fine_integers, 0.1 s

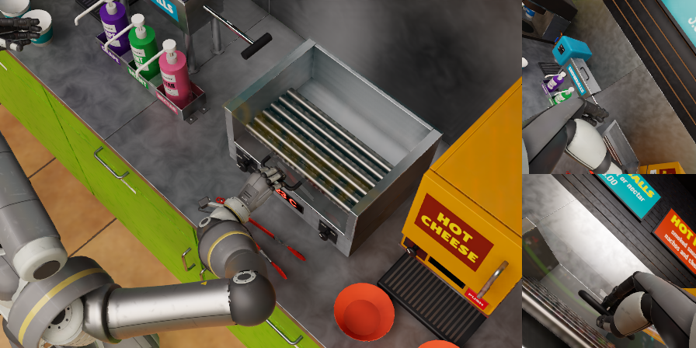R 631 -192 1087, 84 0 -55, 55 0 84, 5, tips 13 30 104, 18 48 106, 3 48 106, -11 50 102, -23 44 92. L 347 146 1528, 66 -75 -9, -66 -63 41, 81, tips 13 10 103, 18 -89 104, 3 -89 105, -11 -90 102, -24 -88 86. Camera 70 -737 2446, 35 36 -87, 71 -71 -1
63057,-19246,108661,16203,16256,8802,525,1283,3000,10448,1840,4759,10645,289,4810,10640,-1071,5017,10249,-2340,4428,9209,34729,14563,152775,18264,-3960,13660,8060,1260,1028,10332,1775,-8898,10427,332,-8947,10526,-1057,-9014,10208,-2361,-8788,8574

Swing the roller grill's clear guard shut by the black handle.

63076,-19234,107481,16061,16147,8885,0,1283,3100,10348,1787,4221,10478,316,4468,10486,-1059,4900,10206,-2340,4328,9209,34585,14576,152805,18255,-3964,13674,8060,1259,1028,10332,1775,-8898,10428,332,-8947,10526,-1057,-9014,10208,-2361,-8788,8574
